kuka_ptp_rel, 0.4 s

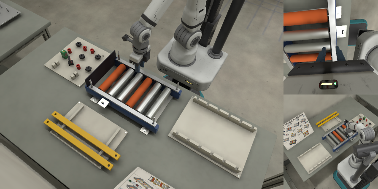R joints 21 -3 139 0 44 67, 345 -107 925, 0 0 -100, -100 -3 0, 32. Torso joints 416. Base. Camera 910 269 1722, -46 -29 -84, -56 83 2

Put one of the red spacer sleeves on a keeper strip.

PTP_REL {A1 10.46, A2 6.83, A3 -14.09, A4 -0.24, A5 7.34, A6 -10.79}
